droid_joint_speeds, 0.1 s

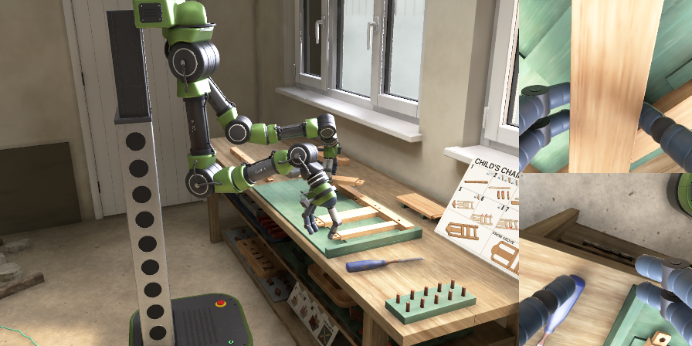R joints 34 -4 119 -14 -77 -159, 400 -467 133, 0 1 -100, -55 84 0, 46, tips 0 -32 145, 12 31 147, -12 31 147. L joints -18 27 72 -32 -83 -113, 638 89 90, -5 -8 -100, 65 76 -9, 42, tips 0 29 144, 12 -30 146, -12 -30 146. Torso joints 601. Base. Camera -56 -1726 774, 20 93 -32, 97 -22 -3

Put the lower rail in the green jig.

[-0.02, 0.01, -0.01, -0.02, -0.01, 0.02, 0.64, 0.000, 0.000, 0.000, 0.000, 0.000, 0.000, 0.000, 0.000, 0.000, -0.06, 0.05, -0.10, 0.00, 0.12, -0.08, 0.78, 0.000, 0.000, 0.000, 0.000, 0.000, 0.000, 0.000, 0.000, 0.000, 0.000, 0.013, -0.073, 0.19]
